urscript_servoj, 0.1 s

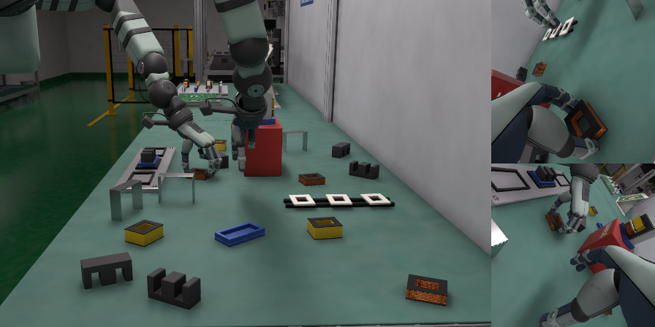R joints 118 30 6 104 -18 -10 -85, 473 -200 84, 0 0 -100, 45 89 0, 76, tips 13 -5 104, 20 84 105, 5 84 105, -8 34 55. L joints 96 10 38 95 7 18 -62, 476 -11 16, 0 0 -100, -63 77 0, 48, tips 12 -7 105, 20 -68 106, 5 -68 106, -9 -34 55. Torso joints 839. Base. Camera -45 -1040 342, 52 82 -26, 85 -53 1
servoj([2.0628, 0.5302, 0.1133, 1.8106, -0.3082, -0.1727, -1.4785]) # right
rq_move(13) # right
set_thumb([0.013, -0.005, 0.104]) # right
set_index([0.020, 0.084, 0.105]) # right
set_middle([0.005, 0.084, 0.105]) # right
set_ring([-0.008, 0.034, 0.055]) # right
servoj([1.6674, 0.1674, 0.6670, 1.6534, 0.1214, 0.3078, -1.0819]) # left
rq_move(103) # left
set_thumb([0.012, -0.007, 0.105]) # left
set_index([0.020, -0.068, 0.106]) # left
set_middle([0.005, -0.068, 0.106]) # left
set_ring([-0.009, -0.034, 0.055]) # left
set_torso([0.839])
set_base([0.000, 0.000, 0.0000])

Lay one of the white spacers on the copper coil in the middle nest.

servoj([2.0207, 0.5459, 0.1106, 1.6990, -0.3283, -0.2519, -1.4778]) # right
rq_move(12) # right
set_thumb([0.013, -0.006, 0.104]) # right
set_middle([0.005, 0.083, 0.105]) # right
servoj([1.6665, 0.1677, 0.6666, 1.6528, 0.1211, 0.3076, -1.0825]) # left
rq_move(159) # left
set_thumb([0.014, -0.028, 0.102]) # left
set_index([0.019, -0.059, 0.104]) # left
set_middle([0.005, -0.058, 0.103]) # left
set_ring([-0.009, -0.034, 0.054]) # left
